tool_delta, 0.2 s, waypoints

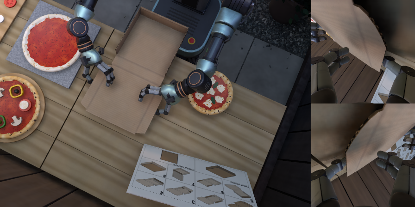R -220 1048 248, 30 54 -79, 85 -52 -2, 62, tips 0 -40 139, 12 39 140, -12 39 140. L -36 1042 162, -81 52 -27, 56 54 -63, 62, tips 0 40 139, 12 -39 140, -12 -39 140. Base. Camera 1086, 0 99 16, 100 0 0

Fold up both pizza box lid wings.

R500502501500500501501t500500500i500500500m500500500 L500500500t500499500i500501500m500500500 B500500500
